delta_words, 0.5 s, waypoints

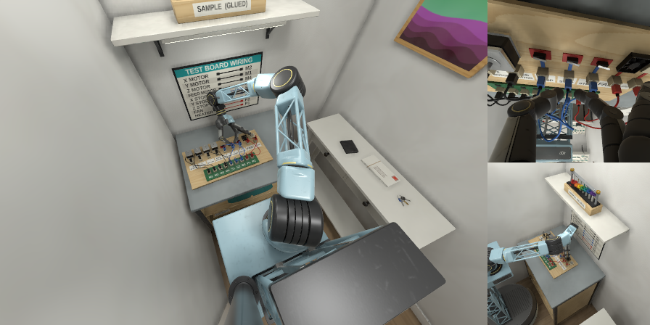R -80 820 684, 30 79 -54, 87 0 49, 18, tips 0 -21 176, 30 125 157, 0 20 178, -30 124 157. Base. Camera 899, 0 84 54, 100 0 0

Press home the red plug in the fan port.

R left 5 up 10 away 14 tipaway 2 tipleft 1 close 5t500502500i500500500m500497499r500501499 B500500500
